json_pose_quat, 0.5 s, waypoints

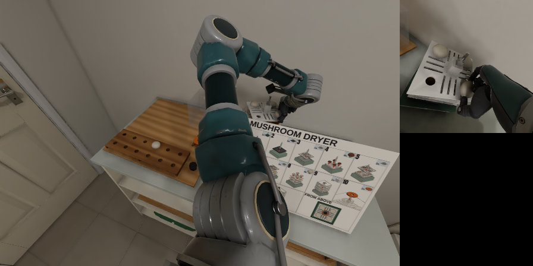R -43 -705 175, 0 0 -100, 4 -100 0, 19, tips 17 23 107, 17 70 108, 6 44 67, -10 41 60, -21 41 54. Base. Head -68 45. Camera 81 -82 612, 27 -65 -71, -93 -37 0
{"arm": {"position": [-0.043, -0.705, 0.175], "rotation": [0.002, -1.000, -0.022, -0.002], "gripper": 0.019, "thumb": [0.017, 0.023, 0.107], "index": [0.017, 0.070, 0.108], "middle": [0.006, 0.044, 0.067], "ring": [-0.010, 0.041, 0.060], "little": [-0.021, 0.041, 0.054]}, "base": [0.000, 0.000, 0.000], "head": [-1.186, 0.785]}

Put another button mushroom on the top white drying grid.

{"arm": {"position": [-0.043, -0.706, 0.173], "rotation": [0.004, -1.000, -0.026, -0.005], "gripper": 0.023, "thumb": [0.017, 0.020, 0.107], "index": [0.017, 0.073, 0.108]}, "base": [0.000, 0.000, -0.001]}
